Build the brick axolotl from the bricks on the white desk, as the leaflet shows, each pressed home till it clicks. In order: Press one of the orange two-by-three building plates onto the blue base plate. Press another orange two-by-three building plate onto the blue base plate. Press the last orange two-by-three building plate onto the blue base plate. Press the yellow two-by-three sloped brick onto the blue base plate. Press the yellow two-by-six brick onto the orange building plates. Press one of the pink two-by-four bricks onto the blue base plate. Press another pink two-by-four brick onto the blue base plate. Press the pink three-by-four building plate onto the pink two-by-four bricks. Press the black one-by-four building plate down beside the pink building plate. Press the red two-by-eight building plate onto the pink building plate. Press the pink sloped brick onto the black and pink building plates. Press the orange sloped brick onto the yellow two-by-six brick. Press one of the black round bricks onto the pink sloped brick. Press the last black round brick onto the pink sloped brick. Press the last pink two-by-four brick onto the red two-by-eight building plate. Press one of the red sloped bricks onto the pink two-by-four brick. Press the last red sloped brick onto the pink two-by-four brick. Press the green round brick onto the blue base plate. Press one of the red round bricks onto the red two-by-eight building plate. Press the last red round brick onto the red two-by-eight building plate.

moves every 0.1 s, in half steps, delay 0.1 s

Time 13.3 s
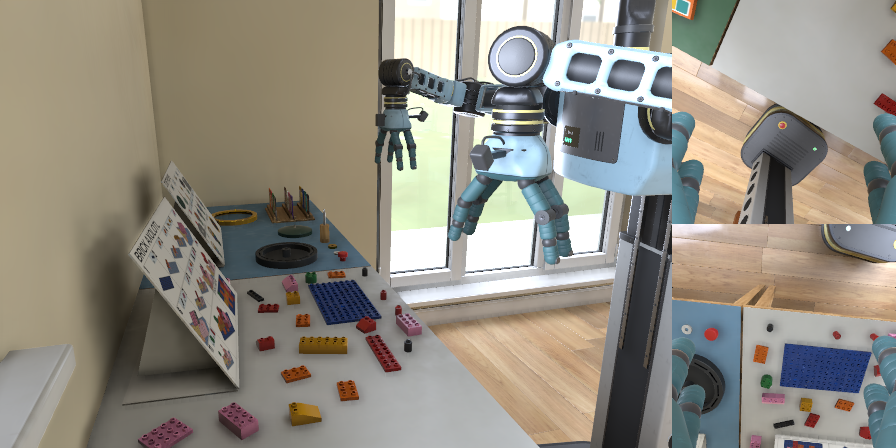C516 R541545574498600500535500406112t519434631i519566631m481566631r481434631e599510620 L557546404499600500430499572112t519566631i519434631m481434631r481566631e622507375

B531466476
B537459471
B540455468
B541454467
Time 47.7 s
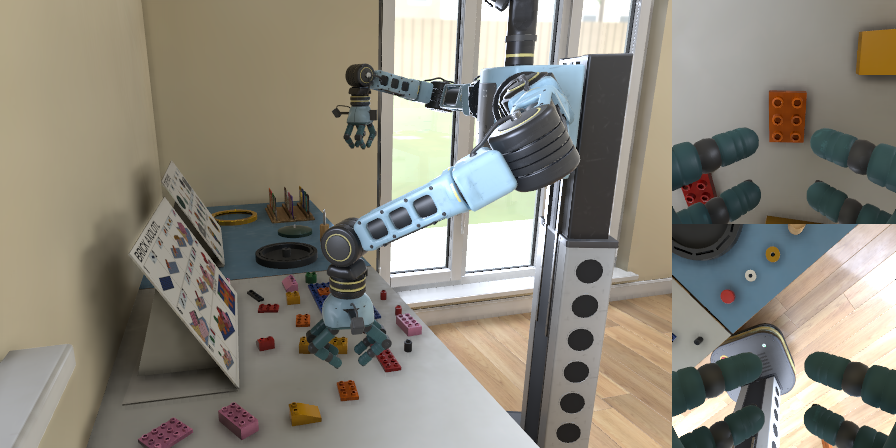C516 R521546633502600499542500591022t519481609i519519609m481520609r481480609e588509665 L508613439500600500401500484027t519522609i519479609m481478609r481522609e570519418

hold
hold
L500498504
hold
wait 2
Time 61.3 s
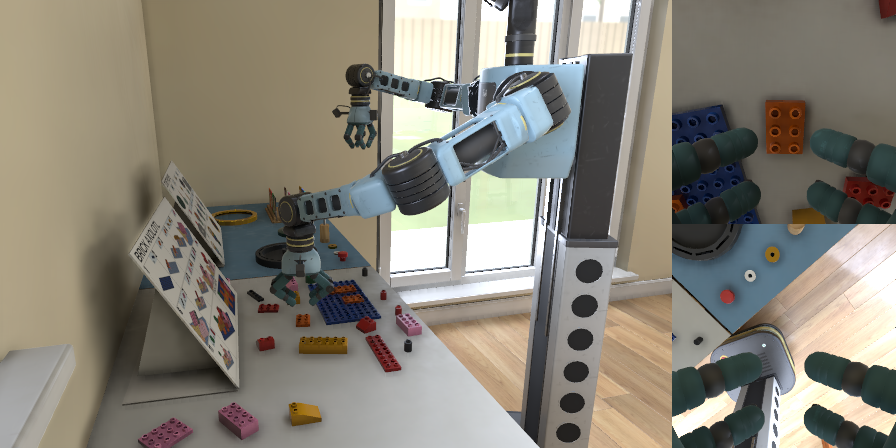C516 R521546634502600499542500591022t519481609i519519609m481520609r481480609e588508665 L484618505500600500400500495027t519522609i519478609m481478609r481522609e538538457

L500542498
L502530500
L502520498t500495500i500505500m500505500r500495500
L502510498
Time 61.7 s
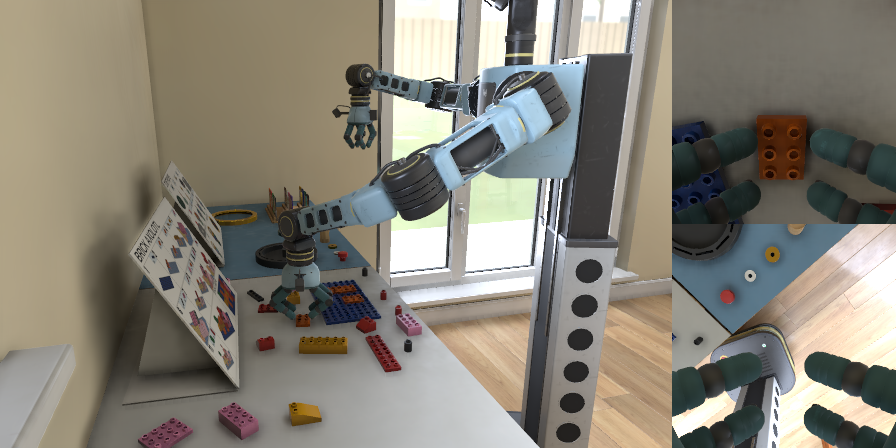C516 R521546634502600499542500591022t519481609i519519609m481520609r481480609e588508665 L484624505500600500400500495027t519521609i519478609m481478609r481522609e538541459

L502506498t500495500m500505500r500495500
L502504498t500495500i500505500m500505500r500495500
L502504500t500495500i500505500m500505500r500495500
Lt500495500i500505500m500505500r500495500
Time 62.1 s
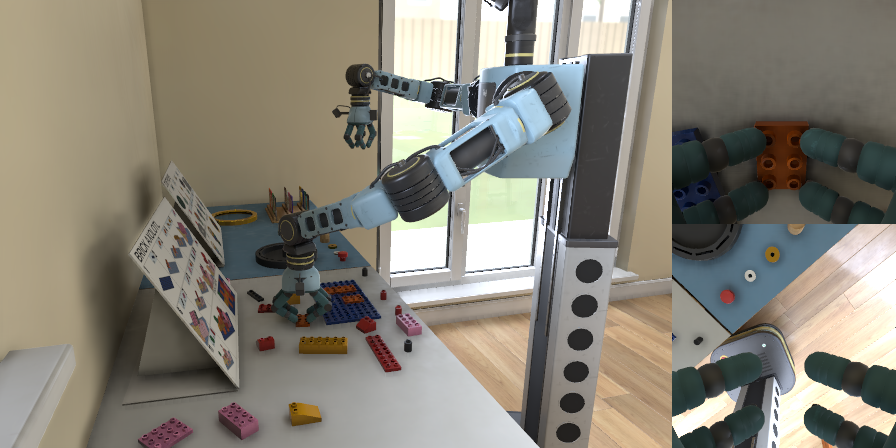C516 R521546634502600499542500591022t519481609i519519609m481520609r481480609e588508665 L484626504499600500400499495015t519515609i519484609m481484609r481516609e538541460

L502502498t500499500i500501500m500501500r500499500
L502500498t500497498i500505497m500505497r500496497
L502496498t500494495i500509493m500509493r500491493
L502488498t500492493i500512491m500512491r500489491
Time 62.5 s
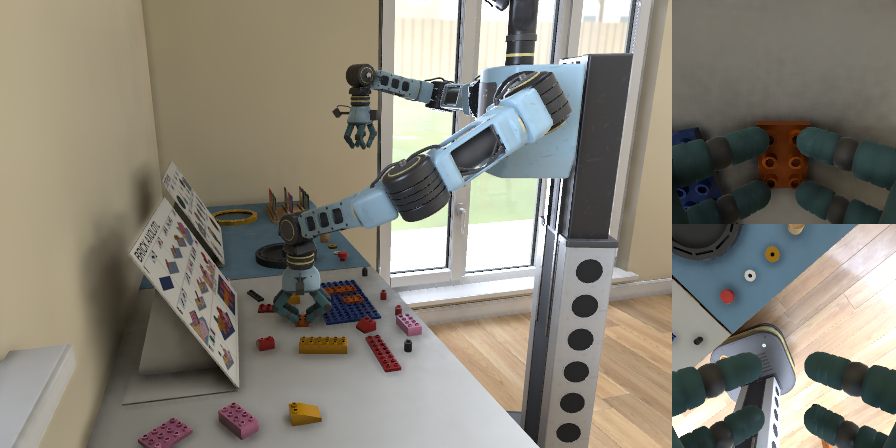C516 R521547634502600499542500591022t519481609i519519609m481520609r481480609e588508665 L484625504499600500400499495014t519515610i519484610m481484609r481515609e538541460

L502478498t500492494r500489492
L504472498
L504470498
L502470498
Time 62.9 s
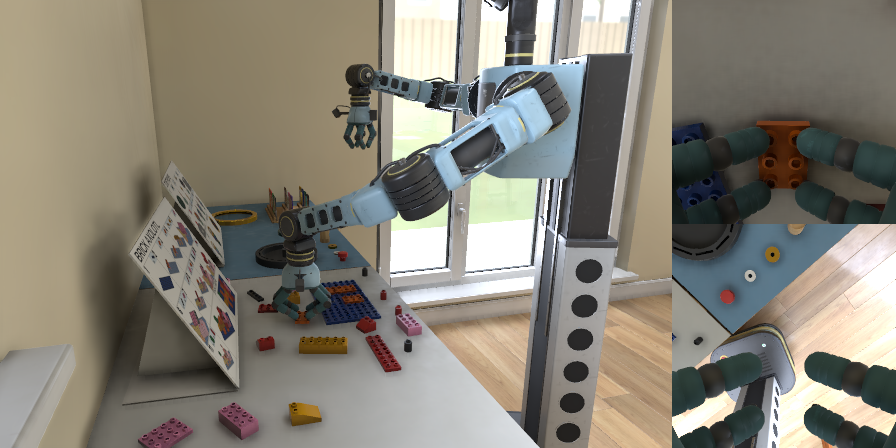C516 R521546634502600499542500591022t519481609i519519609m481520609r481480609e588508665 L484622504499600500400499495014t519514609i519484610m481484609r481515609e538540457

L500470500
hold
L502488498
hold
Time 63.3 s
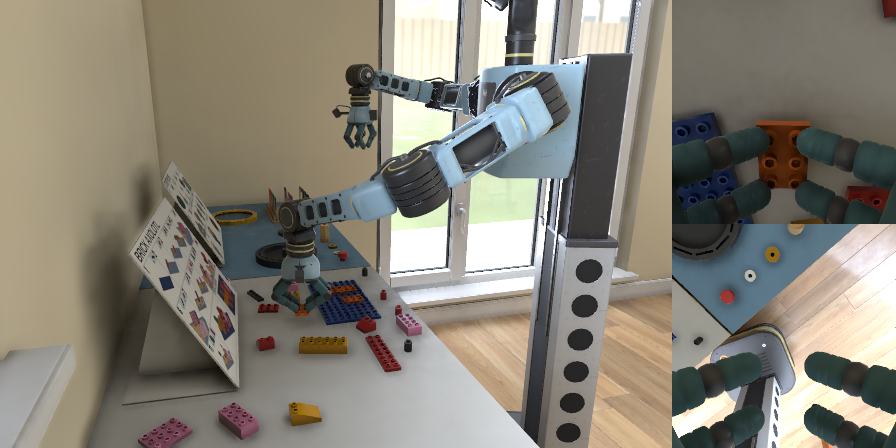C516 R521546634502600499542500591022t519481609i519519609m481520609r481480609e588508665 L484618504499600500400499495014t519514609i519484610m481484609r481515609e538538456

hold
L502498500
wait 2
L504490502500502500500
L507484507500508500500
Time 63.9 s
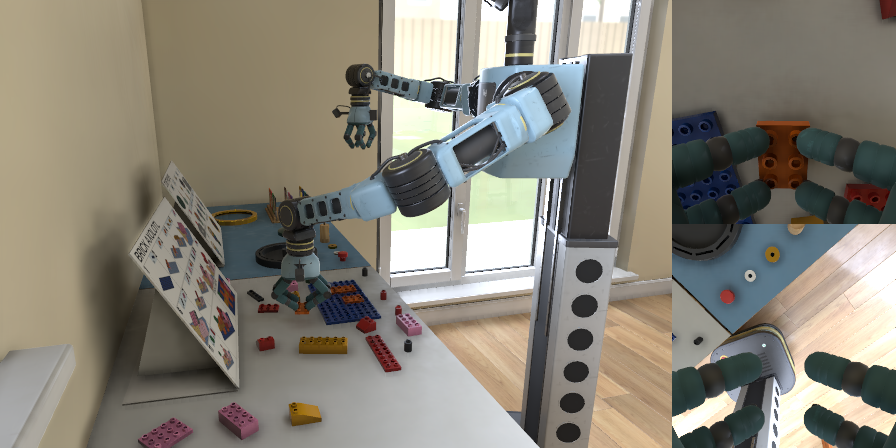C516 R521546634502600499542500591022t519481609i519519609m481520609r481480609e588508665 L484618504499600500400499495014t519514609i519484610m481484609r481515609e538538456

L512480513500518500500
L516482520500530500500
L521486526500542498500
L523488530500552498500
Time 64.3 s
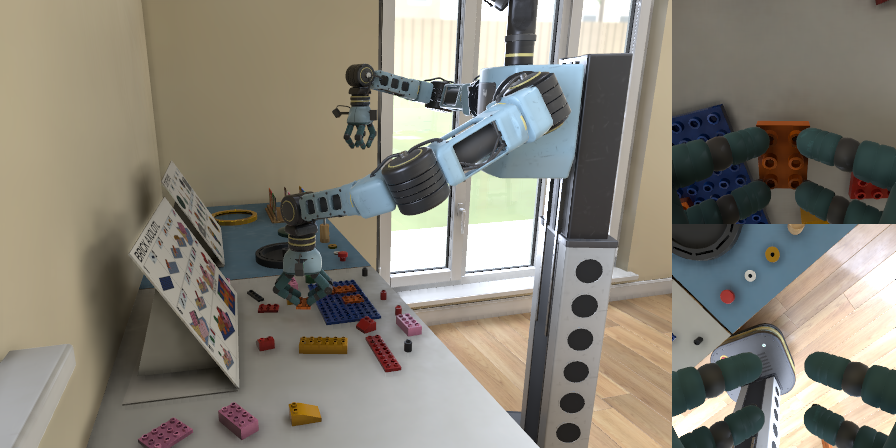C516 R521546634502600499542500591022t519481609i519519609m481520609r481480609e588508665 L485615507499600500400499507014t519514609i519484610m481484609r481515609e537537456

L526492531500558500500
L525492529502564500500e491490507
L523494530502566500500
L523492528502568500500
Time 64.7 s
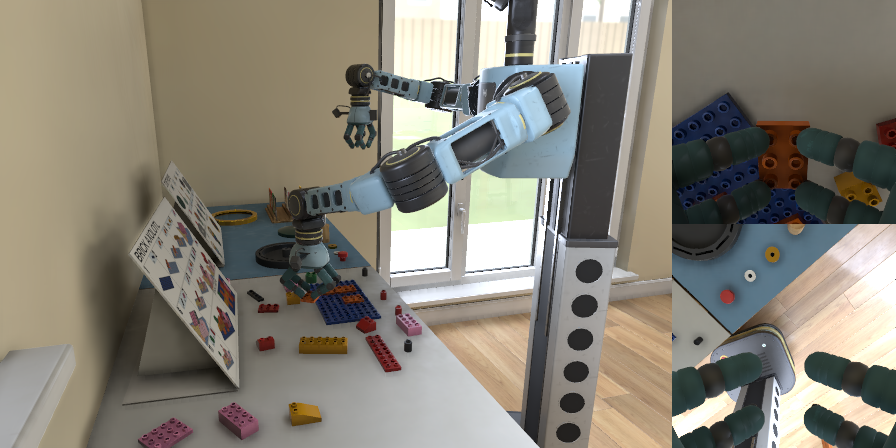C516 R521547634502600499542500591022t519481609i519519609m481520609r481480609e588509665 L489614512500600500408500539014t519514609i519484610m481484609r481515609e536536457

L523494528500568500500
L523492528500568500500
L523492530500568500500
L524494532500566500500
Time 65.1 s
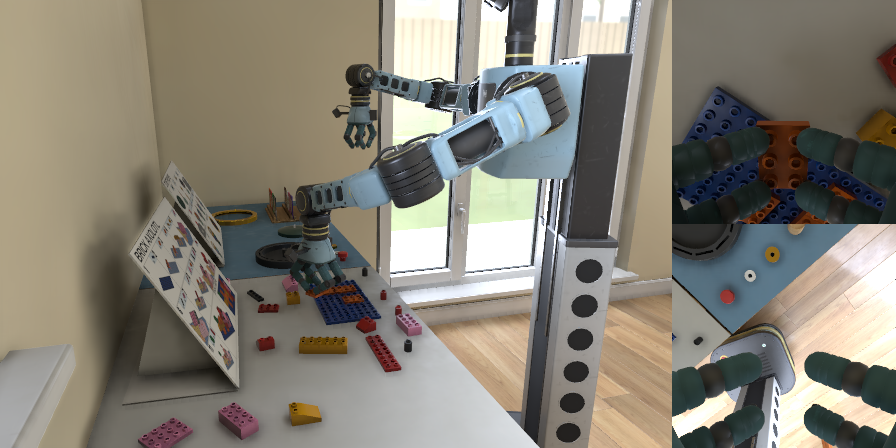C516 R521546634502600499542500591022t519481609i519519609m481520609r481480609e588509665 L492612517500600500430500572014t519514609i519484610m481484609r481515609e535535458

L524494532500564500500
L524494532500560500500
L523500530500552500500
L523510528502544500500
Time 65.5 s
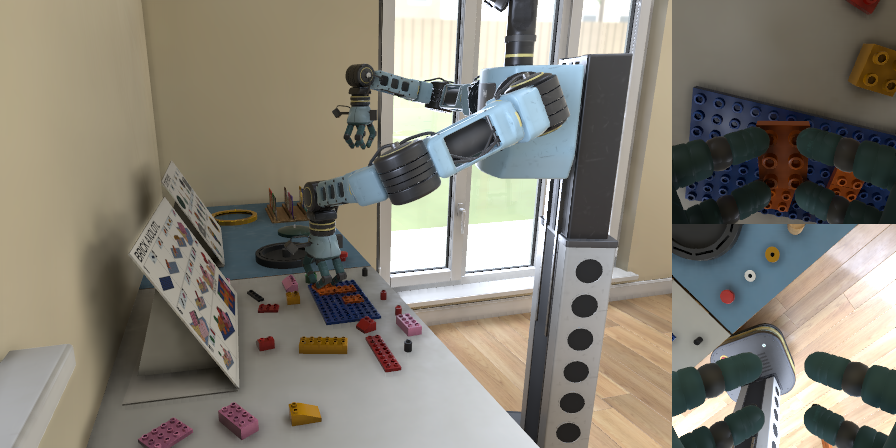C516 R521546634502600499542500591022t519481609i519519609m481520609r481480609e588509665 L496612522500600500461500592014t519514609i519484610m481484609r481515609e534534461

L516520520502528500500
L511528511
L507536505500506500500
L504540500
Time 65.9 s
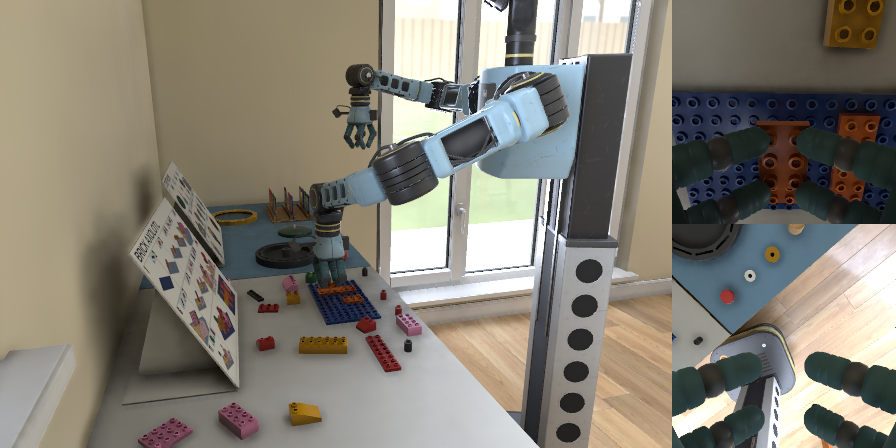C516 R521546634502600499542500591022t519481609i519519609m481520609r481480609e588509665 L498615526500600500476500597014t519514609i519484610m481484609r481515609e534536463

L502536500
L502526500
hold
L502506498
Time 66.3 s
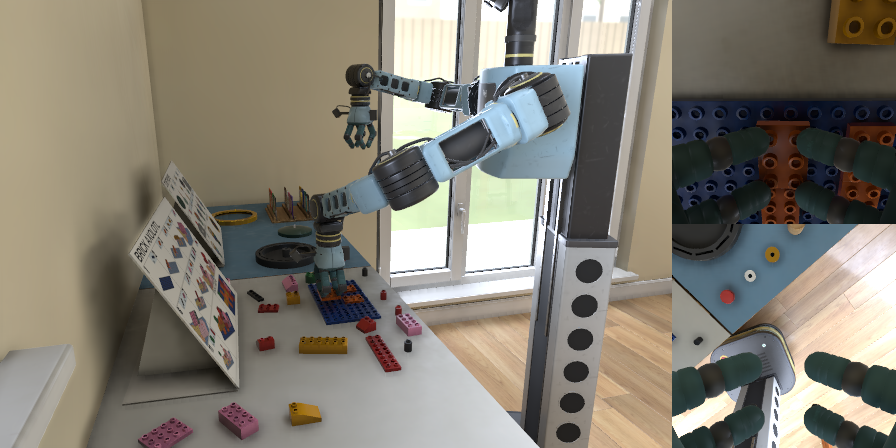C516 R521547634502600499542500591022t519481609i519519609m481520609r481480609e588509665 L498621526500600500477500597014t519514609i519484610m481484609r481515609e534538465

hold
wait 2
L504500496
L507502495500500498500
L509502493
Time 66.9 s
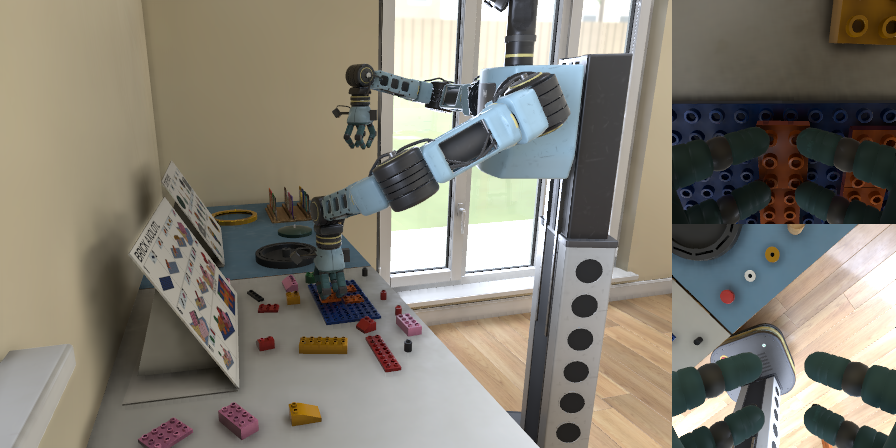C516 R521547634502600499542500591022t519481609i519519609m481520609r481480609e588509665 L498621526500600500477500597014t519514609i519484610m481484609r481515609e535538465

L509504495498500498500t500493495i500513490r500490493
L507506495
L506508497
L504508498
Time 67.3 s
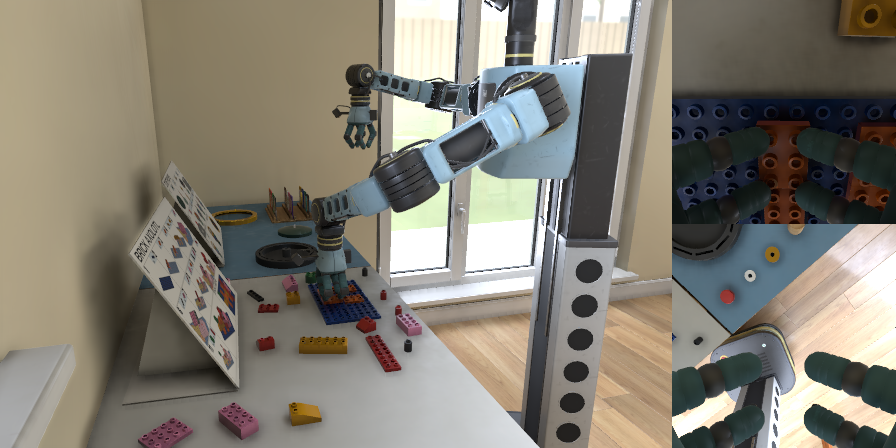C516 R521546634502600499542500591022t519481609i519519609m481520609r481480609e588509665 L499622525501600499477501597014t519515609i519484609m481485609r481515609e535539465

L506504497
L506504499
L508504501
L504504502
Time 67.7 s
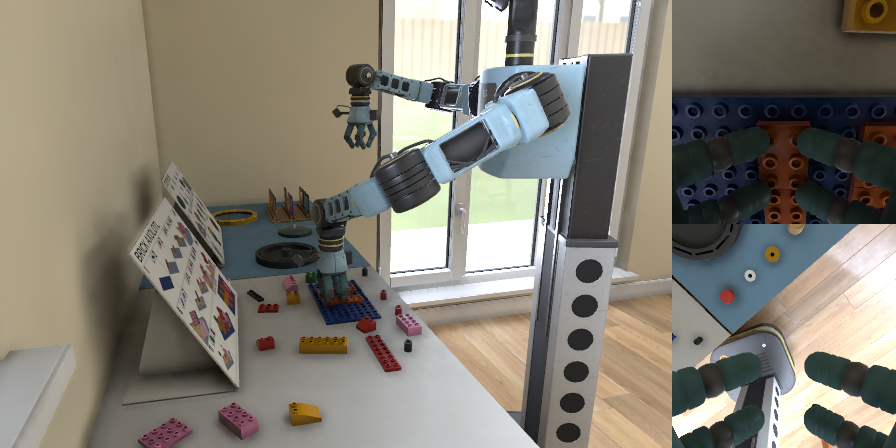C516 R521546634502600499542500591022t519481609i519519609m481520609r481480609e588509665 L500623525501600499477501597014t519515609i519484609m481485609r481515609e535539465

L502504502
L500504500
L500504498
L502508496
L502514498
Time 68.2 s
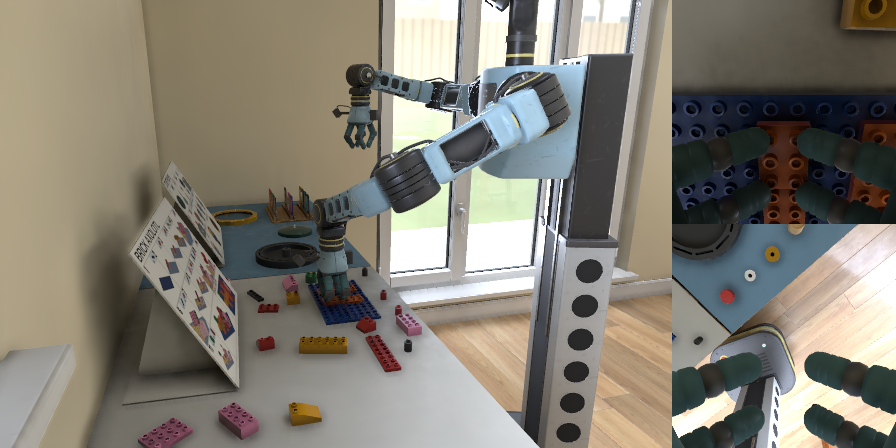C516 R521546634502600499542500591022t519481609i519519609m481520609r481480609e588509665 L500623526501600499477501597014t519515609i519484609m481485609r481515609e535539465

L502518498
L504524498
L504530498i500511492m500511493r500489493
L504534498
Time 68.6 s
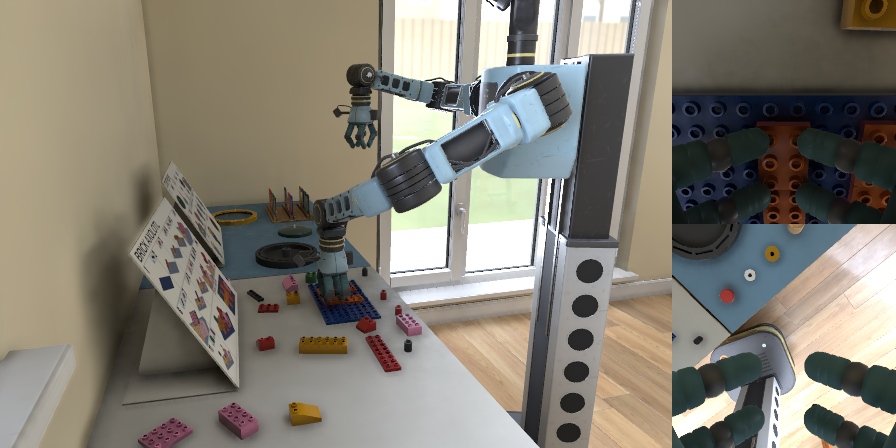C516 R521546634502600499542500591022t519481609i519519609m481520609r481480609e588509665 L500623526501600500477500597014t519515608i519484608m481484608r481515608e535539466

L504534498
L504532498500500498500
L504522496
L504514496
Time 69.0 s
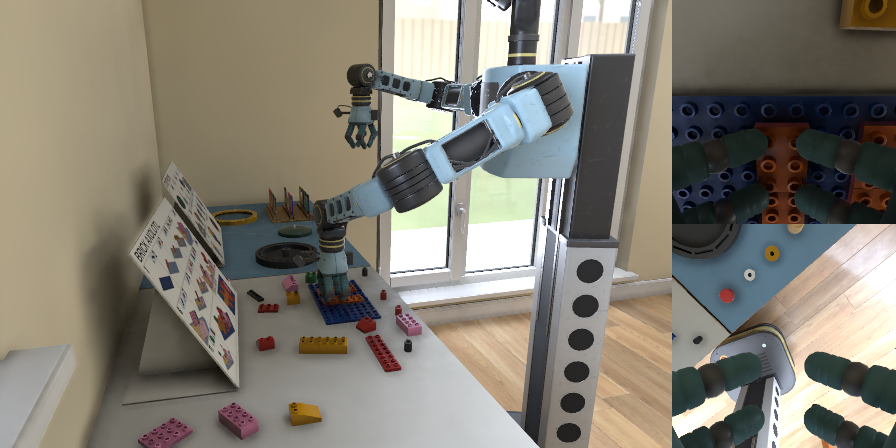C516 R521546634502600499542500591022t519481609i519519609m481520609r481480609e588509665 L500623526501600500477500597014t519514607i519483607m481484607r481514607e535539466

L504508496
L504504496
hold
hold
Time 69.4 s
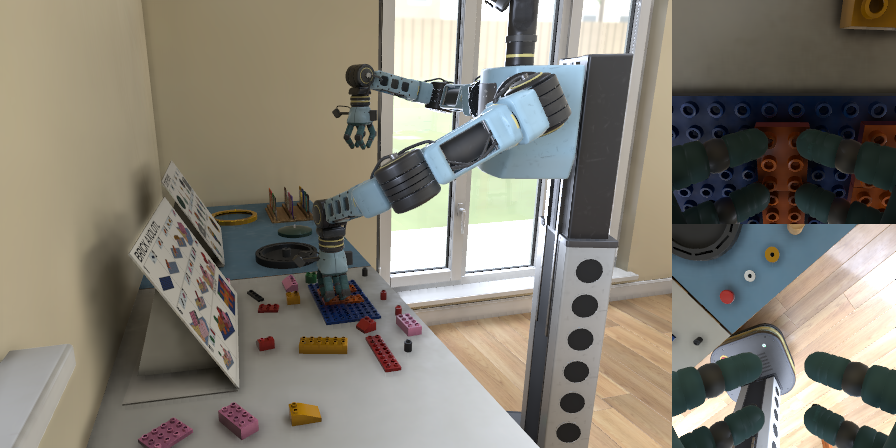C516 R521547634502600499542500591022t519481609i519519609m481520609r481480609e588509665 L500623526501600500477501597014t519514608i519484608m481484608r481515608e535539465

hold
hold
L504504498500498500500
hold
L502504500
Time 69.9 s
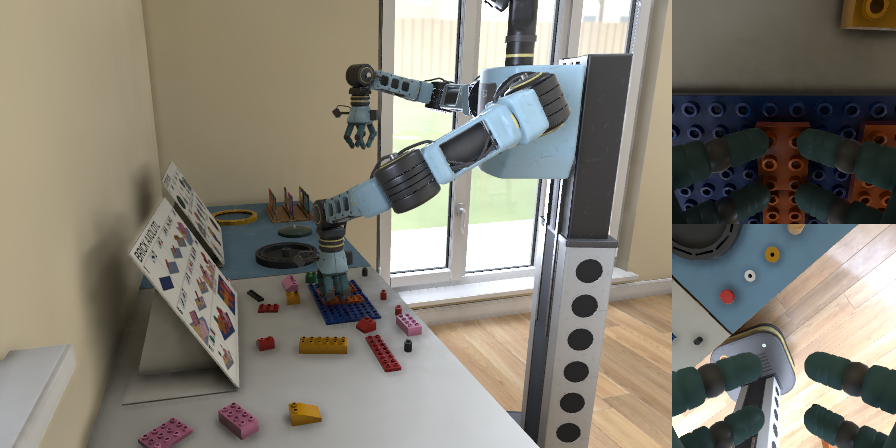C516 R521546634502600499542500591022t519481609i519519609m481520609r481480609e588509665 L500623526501600500476501597014t519514608i519484608m481484608r481515608e535539465

hold
L504506500
L506506499
hold
L506504497
